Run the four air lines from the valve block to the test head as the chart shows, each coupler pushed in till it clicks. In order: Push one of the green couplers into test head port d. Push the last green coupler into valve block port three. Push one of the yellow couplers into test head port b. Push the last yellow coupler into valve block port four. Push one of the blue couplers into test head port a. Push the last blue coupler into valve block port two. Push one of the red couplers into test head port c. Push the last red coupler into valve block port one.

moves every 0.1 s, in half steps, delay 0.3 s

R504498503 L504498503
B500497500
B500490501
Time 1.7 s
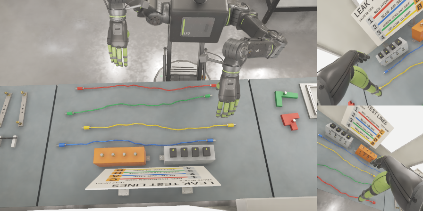C567 R463691393500600500497500400096t515488623i521606624m504606625r487607622l472604602e431674479 L557705343500600500503500600096t515512623i521394624m504394625r487393622l472396602e616693402

R499498503 B501481503
B501471505
B501463506
L490498503 B501455506
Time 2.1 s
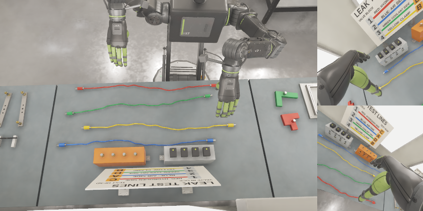C567 R463691393499600500497500400096t515488623i521606624m504606625r487607622l472604602e429674479 L556705343500600500503500600096t515512623i521394624m504394625r487393622l472396602e614693402

B501449507
B502445508
B502443508
B502442508
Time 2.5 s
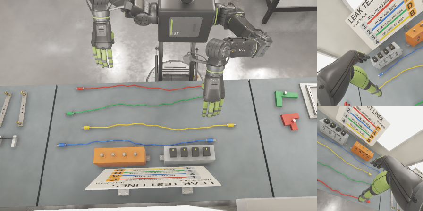C567 R446691392499600500499500400096t515488623i521606624m504606625r487607622l472604602e414674477 L540705343500600500501500600096t515512623i521394624m504394625r487393622l472396602e600693404

B502442509
B502444508
B501448507
B501454506
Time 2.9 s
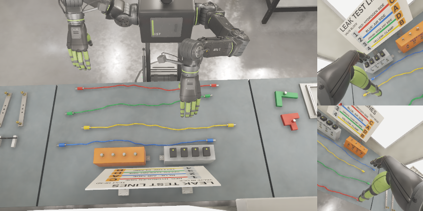C567 R426691389500600500501500400096t515488623i521606624m504606625r487607622l472604602e390674474 L521705343500600500499500600096t515512623i521394624m504394625r487393622l472396602e578693405

B501461506
B501469505
B500478503
B500488502
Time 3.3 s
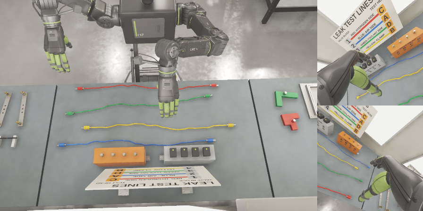C567 R403691387500600500503500400096t515488623i521606624m504606625r487607622l472604602e368674470 L500705343500600500496500600096t515512623i521394624m504394625r487393622l472396602e557693406

hold
hold
hold
hold
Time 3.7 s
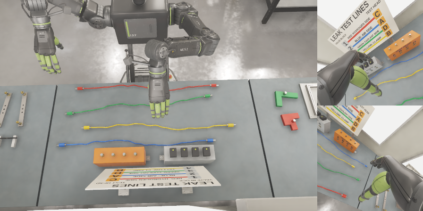C567 R396691385500600500504500400096t515488623i521606624m504606625r487607622l472604602e358673469 L493705342500600500495500600096t515512623i521394624m504394625r487393622l472396602e549693406

hold
hold
hold
hold
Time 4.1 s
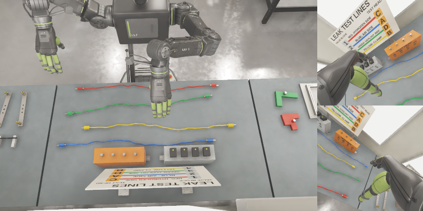C567 R397691385499600500504500400096t515488623i521606624m504606625r487607622l472604602e358674469 L495705342500600500495500600096t515512623i521394624m504394625r487393622l472396602e548693406

hold
hold
R501494502 L501494502
R501486502e500488500 L501486502e497488499
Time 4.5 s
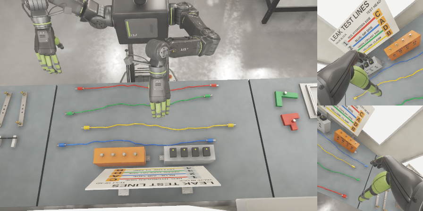C567 R397691385500600500504500400096t515488623i521606624m504606625r487607622l472604602e358674469 L494705342500600500495500600096t515512623i521394624m504394625r487393622l472396602e548693406

R502470504e498472501 L502470504e500472500
R504456503e500460500 L502456504e500458500
R504446503e502454499 L504446503e496452502
R504444503e504452498 L504446503e494452501
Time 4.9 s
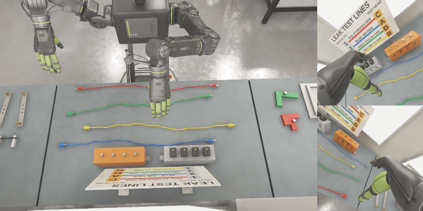C567 R396689385500600500504500400096t515488623i521606624m504606625r487607622l472604602e358673469 L494703342500600500495500600096t515512623i521394624m504394625r487393622l472396602e548692406

R502450504e502456499 L502450504e496456500
R501458502e500460500 L501458502e497460499
R501460502e498462501 L501460502e500460500
R502458504e500460500 L502458504e500460500
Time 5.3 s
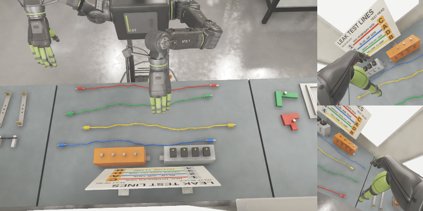C567 R397680385500600500504500400096t515488623i521606624m504606625r487607622l472604602e358663469 L494694342500600500495500600096t515512623i521394624m504394625r487393622l472396602e547682406

R504460503e497462499 L504458503e500462500
R504458503e499460498 L504458503e500460500
R504458503e499460498 L504460503e500460500
R502466504e496464500 L502466504e504464498
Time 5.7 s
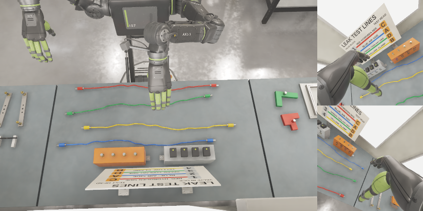C567 R396670385500600500504500400096t515488623i521606624m504606625r487607622l472604602e358655469 L494684342500600500495500600096t515512623i521394624m504394625r487393622l472396602e547673406

R502482504e494476501 L502482504e504478498
hold
hold
L504496503
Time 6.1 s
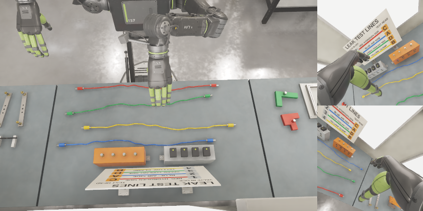C567 R397662385500600500504500400096t515488623i521606624m504606625r487607622l472604602e358646469 L494676342500600500495500600096t515512623i521394624m504394625r487393622l472396602e548665406

hold
hold
Lm500502500
Li498500500m500519499r500511501l500502501
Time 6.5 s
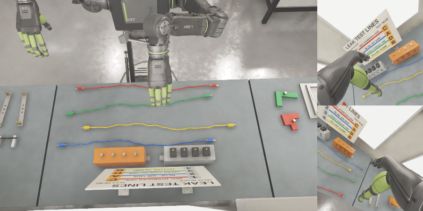C567 R396663385500600500504500400096t515488623i521606624m504606625r487607622l472604602e358645469 L494676342500600500495500600096t515512623i521394624m504394625r487393622l472396602e548664406

Li496500500m500544485r500542494l502524507
Li495500500m501555462r502564467l506554496
Lm502542456r503552448l507561468
Li498500500m502518468r502523455l504538454
Lm501504487r501503476l502512463
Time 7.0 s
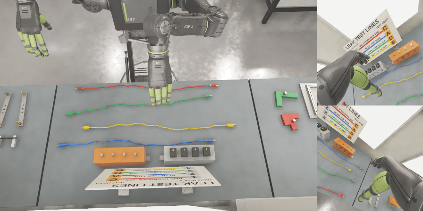C567 R397662385500600500504500400096t515488623i521606624m504606625r487607622l472604602e358645469 L494676342500600500495500600092t515512623i519394624m504416623r487409622l472402605e548664406

Lm501501494l500500483
Lm500500496r500500497
Rm500498500 Lr500500498
Ri498500500m500481499r500489501l500498501
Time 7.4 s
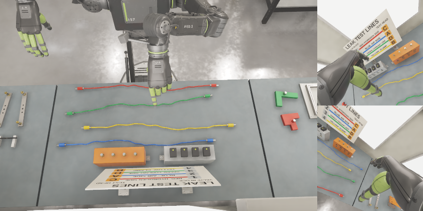C567 R397662385500600500504500400096t515488623i521606624m504606625r487607622l472604602e358645469 L494676342500600500495500600072t515512623i516395624m506456579r490460570l478461565e548664406

Ri496500500m500456485r500458494l502476507
Ri495500500m502445462r502436467l506446496
Rm502458456r503449447l507439468
Ri498500500m502482468r502476456l504462454
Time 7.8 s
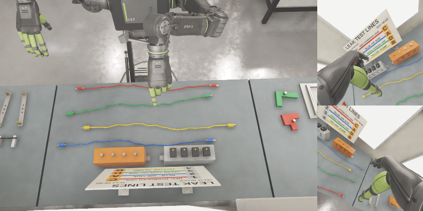C567 R397662385500600500504500400096t515488623i521606624m504605625r487606622l472604602e358645469 L494676342500600500495500600072t515512623i516395624m506456575r490460567l478462560e548664406

Rl502488463
Rm500499494l500500483
Rm500500496r500501495l501500494
Rr500500498 L504500503
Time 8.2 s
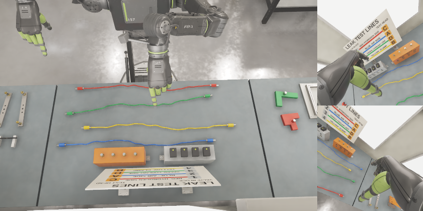C567 R397662385500600500504500400072t515488623i516604624m506545585r490540581l478542587e358645469 L494676342500600500495500600072t515512623i516395624m506456575r490460566l478462560e548664406

Rr500500498 L507506501
Rr500500499 L517520498501502497500
L528534493502504495500e516532492
L536548492502504495500e524548491
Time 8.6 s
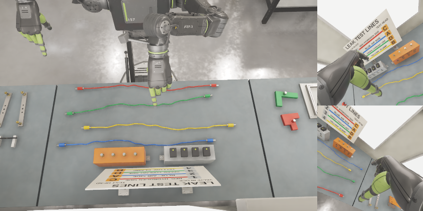C567 R397662385500600500504500400072t515488623i516605624m506544575r490540568l479539560e358645469 L494676342500600500495500600072t515512623i516395624m506456575r490460566l478462560e548664406

L547562491502504495500e534558492
L556574493503504492500e540566496
L564584498502506490500e547576502
L571592504501506488500e550584507
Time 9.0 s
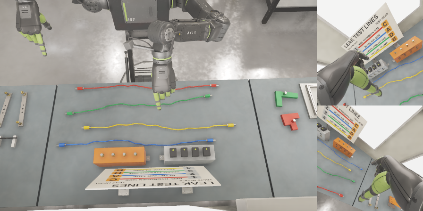C567 R396662385500600500504500400072t515488623i516605624m506544575r490540567l479539559e358645469 L499684341503600501497499600072t515512623i516395624m506456575r490460566l478462560e552670405

L579598508500506487500e554590516
Re501500497 L585602515501504484500e554592525
L591604523502504481500e555592536
L593600533501504479500e556588546
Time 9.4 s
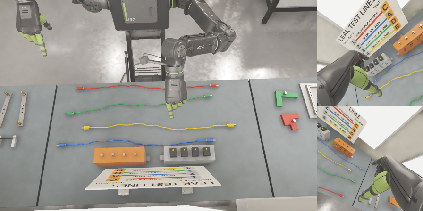C567 R397662385500600500504500400072t515488623i516605624m506544575r490540567l479539559e358645469 L512702340510599502501498600072t515512623i516395624m506456575r490460566l478462560e562686405

L594594543500504478500e556580555
L594588552499502476500e554578565
R502496504 L590578559500502473500e548566568
L586566563500504471500e546552573
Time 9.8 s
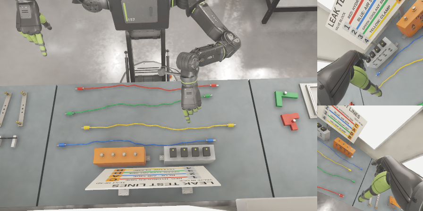C567 R397662385500600500504500400072t515488623i516605624m506544575r490540567l479539559e357645469 L531724344524597502504497600072t515512623i515394624m506456575r490460566l478462560e575706413

L580554564501504471500e541542571
L571542565501504471500e538532570
L562532564501504471500e531524565
L553520559500506473500e527514560
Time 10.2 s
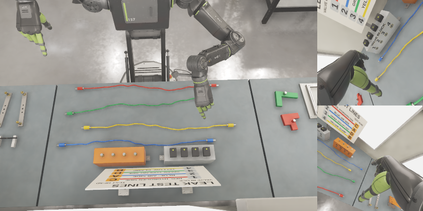C567 R397662386500600500504500400072t515488623i516605624m506544575r490540567l479539559e358645469 L552741355542591501506496600072t515512623i515394624m506456575r490460566l478462560e586720428

L545512552502506477500e523506553
L534508543501504479500e518502542
L525504534501504484500e513500532
L517502527501502488500e509500524
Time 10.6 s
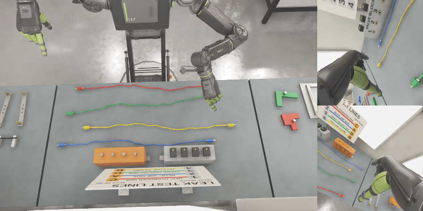C567 R397662385500600500504500400072t515488623i516605624m506544575r490540567l479539559e358645469 L565748367558581499508495600072t515512623i515394624m506456575r490460566l478462560e594725443

L511500519501502493500e505500515
Le503498505
L502498504501500497500
hold
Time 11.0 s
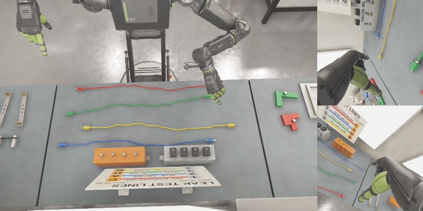C567 R397662385500600500504500400072t515488623i516605624m506544575r490540567l479539559e358645469 L572749375569572497511493599072t515512623i515394624m506456575r490460566l478462560e597726451

hold
L498498501
hold
hold
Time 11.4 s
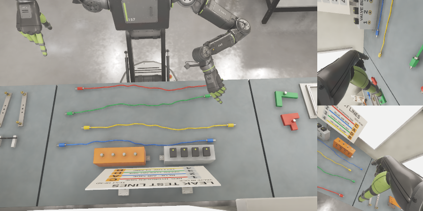C567 R397662385500600500504500400072t515488623i516605624m506544575r490540567l479539559e358645469 L573749377571570497511492599072t515512623i515394624m506456575r490460566l478462560e598725451

R494502501
R479508499499502503500
R461516497500506504500
R440526496499508507500
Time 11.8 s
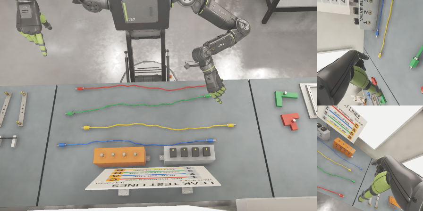C567 R397662385500600500504500400072t515488623i516605624m506544575r490540567l479539559e358645469 L573749377571570498511492599072t515512623i515394624m506456575r490460566l478462560e598725451

R424538494500510509500
R411552494501510511500e463554502
R403564493502510513500e461568501
R399580493503512516500e462576499
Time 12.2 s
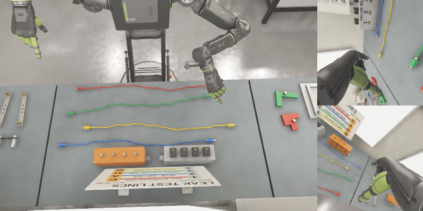C567 R389666384496600499501499400072t515488623i516605624m506544575r490540567l479539559e355649469 L573749377571570498511492599072t515512623i515394624m506456575r490460566l478462560e598725451

R400594495506510517500
R407604496507508519500
R418614495510506520500
R434622492511504523500
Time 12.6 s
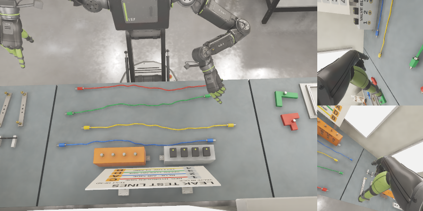C567 R368680383488599501493500400072t515488623i516605624m506544575r490540567l479539559e347663470 L573749377571570498511492599072t515512623i515394624m506456575r490460566l478462560e598725451

R452626488514500524500
R474626484512496525500e498614468
R495620480511492523500e508622461
R517612476509488524500e519618457
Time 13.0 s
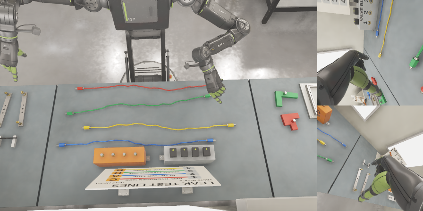C567 R349704381475596509487506401072t515488623i515605624m506544575r490540567l479539559e341684467 L573749377571570497511492599072t515512623i515394624m506456575r490460566l478462560e598725451

R535598472508486525500e527604456
R553582468505484524500e537598451
R566568466502484523500e541586451
R574552464497482521500e546576453
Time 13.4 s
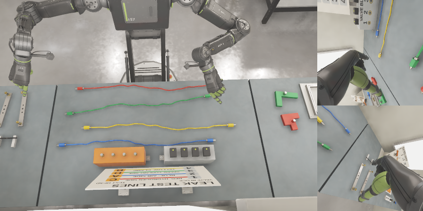C567 R345730377458590516491513401072t515488623i515605624m506544575r490540567l479539559e342709460 L573749377571570498511492599072t515512623i515394624m506456575r490460566l478462560e598725451

R577538467496482520500e549568454
R579524471495484518500e550558456
R574514473493486517500e548548461
R567506479493488512500e543538468
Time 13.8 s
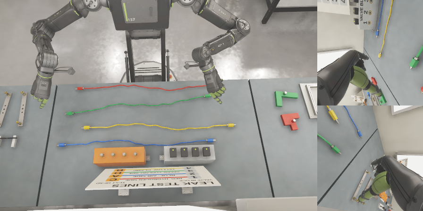C567 R358745369442581511500514401072t515488623i515605624m506544575r490540567l479539559e351727449 L573749377571570498511492599072t515512623i515394624m506456575r490460566l478462560e598725451

R557502486494490510500e536530474
R546498489495492507500e530522479
R531496492496494506500e522514485
R516496497497496504500e512506492
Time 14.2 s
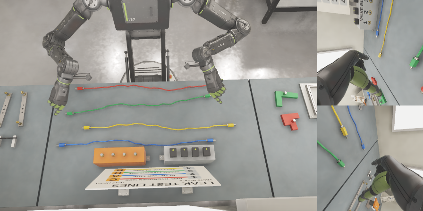C567 R373749362432574502509511401072t515488623i515605624m506544575r490540567l479539559e361738441 L573749377571570498511492599072t515512623i515394624m506456575r490460566l478462560e598725451

hold
hold
R499498503
hold
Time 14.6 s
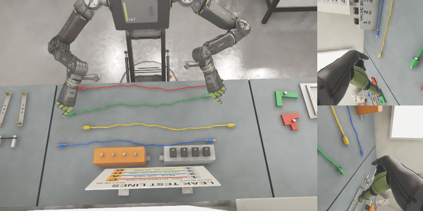C567 R380749359429570496513508401072t515488623i515605624m506544575r490540567l479539559e366741437 L573749377571570497511492599072t515512623i515394624m506456575r490460566l478462560e598725451

hold
hold
R499498503
R500496504
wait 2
R498500501t500501500i500499500 L497500504t500499500i500501500
R498510501t500512501i500489501 L487510511500496500500t500488501i500511501
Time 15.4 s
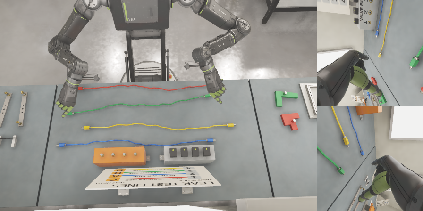C567 R380749360429570496514508401072t515488623i515605624m506544575r490540567l479539559e366741438 L573749377571570498511492599072t515512623i515394624m506456575r490460566l478462560e598725451

R499524503i500488501 L476522520500490500500t500488501i500512501
R499540503t500515501i500485501 L466536527500484500500t500485501i500515501
R499552503t500513500i500486500 L460550528500480500500t500487500i500514500
R499562503t500513500i500486500 L465560524500478500500t500487500i500514500
R499564503t500513500i500488500 L474564519500478500500t500487500i500512500
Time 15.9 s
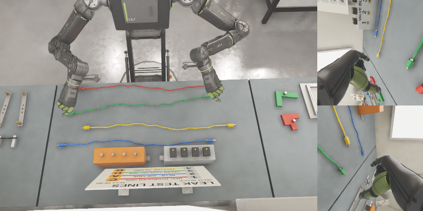C567 R380751360429570496513508401058t515497624i516596625m506544575r490540567l479539559e366742439 L571752379571570500508492599058t515503624i516404625m506456575r490460566l478462560e596728450

R501556502t500512500i500488500 L486556511500482500500t500488500i500512500
R501542502t500510500i500490500 L494542505500486500500t500490500i500510500
R501520502t500508500i500496500 L499522503t500492500i500504500
Rt500502500i499497500 Lt500498500i500503500
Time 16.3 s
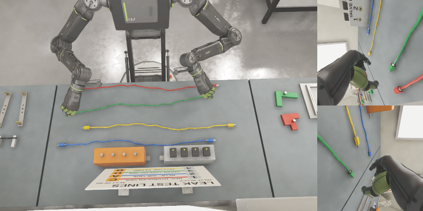C567 R380762360429570496513508401037t515511624i516581625m506544575r490540567l479539559e366746443 L564762384570571509495492600037t515489624i516419625m506456575r490460566l478462560e589738447

Rt500503500 Lt500497500i499502500
Rt500503499i500495499m500500499r500500499 Lt500494499i500508499m500500499r500500499l501499499
Rt501513497i502486497m500500497r500500497l500501498 Lt500498500i500501500r500500499l501499500
Rt500504499i500495499m500500499r500500499l500501500 Lt501491498i501509498m500500498l501499499
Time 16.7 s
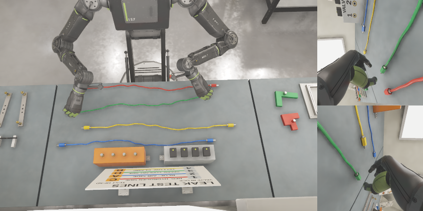C567 R380770360429570496514508401020t515523624i516571625m506544575r490540567l479539559e367747445 L563770385569571515486492599020t515477624i516429625m506456575r490460566l478462560e586741447

Rt501510498i501491498m500500498r500501498l500501498 L501496502t500502500i500497500m500500501r500500501l500500501
Rt499494502i498508502m500500502r500500501l500500501 L502496504m500500501
Ri499507502r500500501 Li499495501
Ri499508502
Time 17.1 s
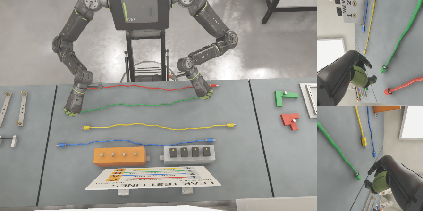C567 R380770360429570496514508401007t516531623i516561623m506544572r490540565l479539558e367747445 L563770385569571515487492599013t515473624i516434625m506456573r490460566l479461559e586741447

Ll500500499
hold
R497508504 L497508504
R493524508500502500500 L494528505500498500500
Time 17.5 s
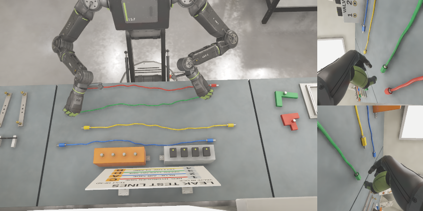C567 R380770360429570496514508401016t515526624i515568626m506544574r490540566l478539559e367747445 L563770385569571515487492599017t515475624i515431625m506456574r490460567l479461560e587741447

R491536509 L493542508
R495542504 L495544504
R499536503 L499538503
R501524502 L499526503
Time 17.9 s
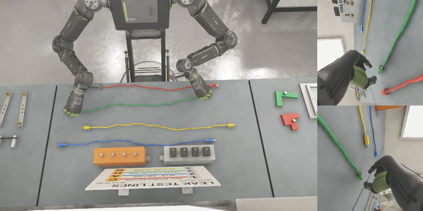C567 R379774360429570497513508401016t515525625i515568626m506544574r490540566l478539559e367748446 L562774385569571516486492599017t515476624i515431625m506456574r490460567l478461559e586742448

R501512502 L501512502
hold
R499504503500500500500
Ri500501500 Li500499501
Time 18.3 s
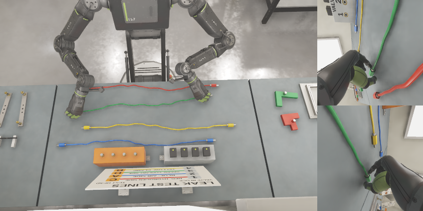C567 R378780360429570497513508401016t515525625i515568625m506544574r490540566l478539559e367750449 L562781386569571515486493599017t515476624i515432625m506456574r490460567l478461559e585745450

hold
Rt500506500i500495500 Lt500496500i501504500
Li501505500
Rt500506500 Li501506500
Rt500505500i501493500 Lt500497500
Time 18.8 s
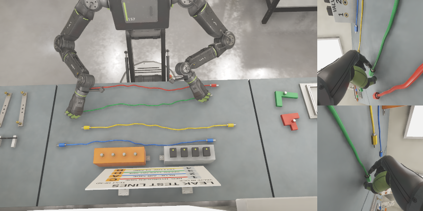C567 R378780361429570496513507401016t515525625i515568625m506544574r490540566l478539559e367750449 L562781386569571515486493599016t515476624i515432625m506456574r490460567l478461559e584745450

Rt500505500i501493500 Lt500497501i501507500
Rt500505500i501493500 L501504506t500497500i501507499
Rt500505499i501492498 Lt500496500i501508499
Rt502515495i503482494m500500498r500501498l501500499 Lt500495500i501509499
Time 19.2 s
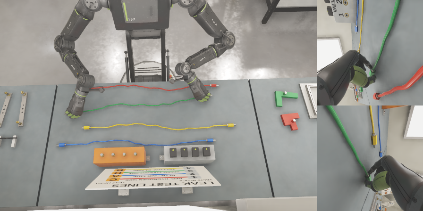C567 R378780360429570496513507401008t515532625i515565626m506544574r490540566l478539559e367750449 L562781385569571515486493599011t515471624i515435626m506456574r490460567l478461559e584745450

Rt503524489i505472488m500500497r500500497l501500497 Lt500496499i501508498r500500499
Rt504528487i506470486m500500497 Lt501486495i503518493m500500497r500500497l501500498
Rt503528488m500500497r500500497 Lt503476490i505527488
Rm500500497r500500497l500500498 Lt503472488i505528487m500500497r500500497l501500497
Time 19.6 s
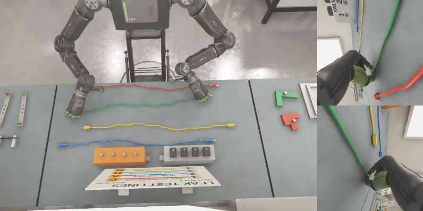C567 R378780360429570496513507401004t515534625i515563626m506544574r490540566l479539559e367750449 L562781385569571515486493599007t515469625i515438627m506456574r490460567l478461559e584745450

Rm500500497l500500498 Lm500500497r500500497
Rm500500497r500500497l500501498 Lm500500497r500500497l501500498
Lm500500497r500500497l500500498
Rm500500497r500501497l500501498 Lm500500497r500500497l500500498
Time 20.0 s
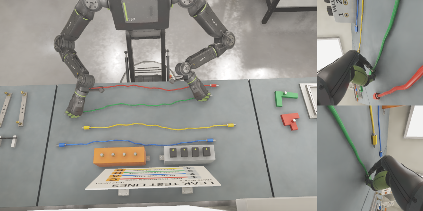C567 R378780360429570496513507401003t515535624i515561626m506544570r490540562l479540556e367750449 L562781385569571515486493599004t516467624i516441625m506456572r490460564l479461557e585745450

hold
R505494502 L496494500m500500497r500499497l500499498
R513474498502496499500m500500497r500501498l500501498 L490476494503504501500
R521456492500488500500t503525490i505475490 L486456485501514502500t503474489i504527487m500500497l500499498
R526448490500478500500t501517494i503483494 L481450478498526501500t502481493i502520492m500500497r500499498
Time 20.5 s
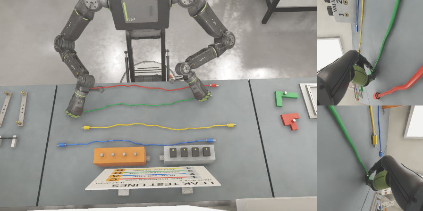C567 R378780360429570496513507401003t515535624i515561626m506544566r490541558l478541553e367750449 L562781385569570515486493599003t516467624i516441626m506456567r490460559l479461554e585745450

R533452486499470498500t500513496i502486496m500501499r499501499 L476452474500534500500t502489497i501513496l500499499e517472485
R537456484499466498500r499502499 L473456471500538500500m500499498r499499499l500499499
R541462483500466500500 L470460466500540500500r499498499
R544464481500466500500t500515495 L468466462500538500500t500485495i502514495m500499500
